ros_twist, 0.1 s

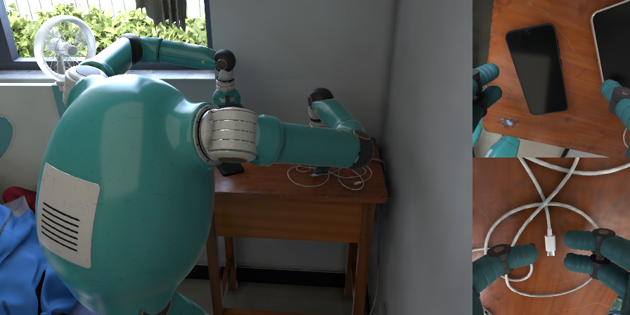R 549 -195 770, 0 0 -100, -75 -66 0, 21, tips 0 -20 129, 12 18 130, -12 18 131. L 502 114 853, -1 0 -100, 67 -74 -1, 95, tips 0 57 146, 12 -56 146, -12 -56 146. Base. Camera -654 -790 1585, 69 53 -50, 58 -81 -5

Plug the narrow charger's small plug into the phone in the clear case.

right_twist: {linear: {x: 0.000, y: 0.000, z: 0.000}, angular: {x: 0.00, y: 0.00, z: 0.00}}
right_gripper: {position: 0.021}
right_thumb: {thumb_x: 0.000, thumb_y: 0.000, thumb_z: 0.000}
right_index: {index_x: 0.000, index_y: 0.000, index_z: 0.000}
right_middle: {middle_x: 0.000, middle_y: 0.000, middle_z: 0.000}
left_twist: {linear: {x: 0.154, y: -0.175, z: -0.043}, angular: {x: 0.02, y: 0.00, z: 0.78}}
left_gripper: {position: 0.096}
left_thumb: {thumb_x: 0.000, thumb_y: 0.000, thumb_z: 0.000}
left_index: {index_x: 0.000, index_y: 0.000, index_z: 0.000}
left_middle: {middle_x: 0.000, middle_y: 0.000, middle_z: 0.000}
cmd_vel: {linear: {x: 0.000, y: 0.000}, angular: {z: 0.00}}
